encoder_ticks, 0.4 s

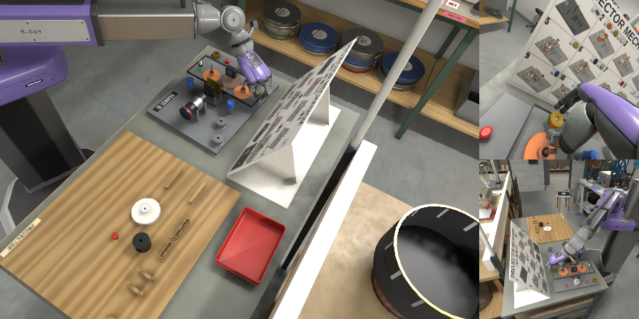R joints -64 87 216 -31 -66 61, 461 662 63, -1 1 -100, 98 18 -1, 40, tips 15 21 122, 24 75 123, 6 75 122, -9 32 79, -18 32 70. Torso joints 662. Base. Camera 1033 111 842, -42 37 -83, 59 80 6
1323,3039,216,1697,1292,2741,40,15,21,122,24,75,123,6,75,122,-9,32,79,-18,32,70,662,0,0,2048

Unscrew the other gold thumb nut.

1294,3043,303,1642,952,3215,28,15,26,122,24,68,123,6,68,122,-9,31,78,-18,32,70,662,0,0,2048
